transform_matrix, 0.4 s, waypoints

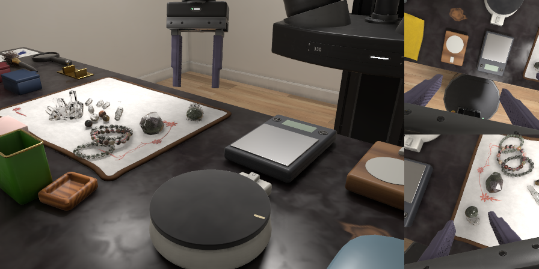R 492 -179 73, 30 17 -94, 50 -87 0, 64. L 450 107 265, 0 0 -100, 0 -100 0, 110. Camera 984 264 292, -67 -59 -45, -65 76 -3
right matrix: 0.815 0.498 0.296 0.492 0.467 -0.867 0.173 -0.179 0.343 -0.003 -0.939 0.073; gripper: 0.064
left matrix: 1.000 0.000 -0.002 0.450 0.000 -1.000 0.000 0.107 -0.002 0.000 -1.000 0.265; gripper: 0.110

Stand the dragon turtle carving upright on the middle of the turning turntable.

right matrix: 0.813 0.502 0.297 0.501 0.471 -0.865 0.172 -0.175 0.343 0.000 -0.939 0.046
